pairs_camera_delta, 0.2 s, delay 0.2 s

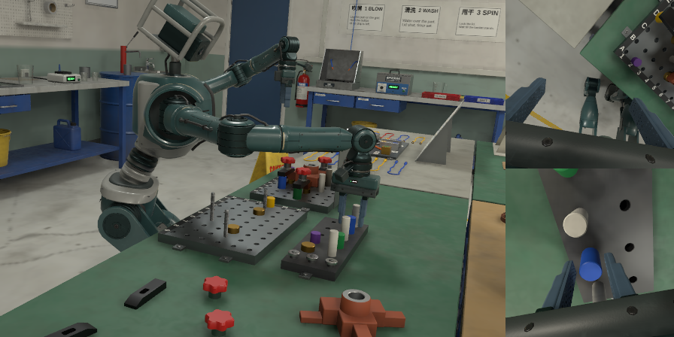R 248 130 1285, -7 97 24, -91 -16 38, 38. L 120 -249 1916, -7 97 24, 8 24 -97, 110. Base. Camera 467, 7 -97 -24

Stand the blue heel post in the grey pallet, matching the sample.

R: position x=-1 y=-1 z=+0 rotation rx=+0.0 ry=+0.0 rz=+0.1 grip=-38 | L: position x=+0 y=+0 z=+0 | base forward=+0 left=+0 turn_left=+0.0
